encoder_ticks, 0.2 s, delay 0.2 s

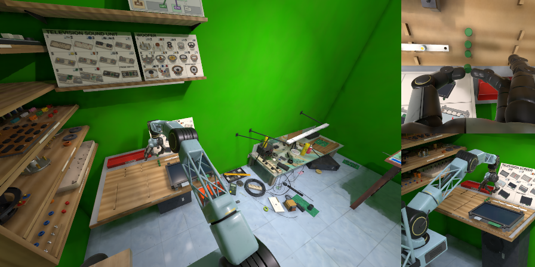R joints -3 66 15 46 -9 69 -77, 965 155 76, -1 9 -100, 1 100 9, 10, tips 0 -18 158, 30 96 176, 0 15 161, -30 97 176. Torso joints 505. Base. Camera 22 168 838, 77 -34 -54, -40 -91 0
2018,2795,2218,2571,1942,2834,1166,10,0,-18,158,30,96,176,0,15,161,-30,97,176,505,0,0,2048

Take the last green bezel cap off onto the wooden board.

2014,2830,2215,2559,1939,2805,1165,0,0,-6,152,30,95,176,0,-4,148,-30,97,176,505,0,0,2048
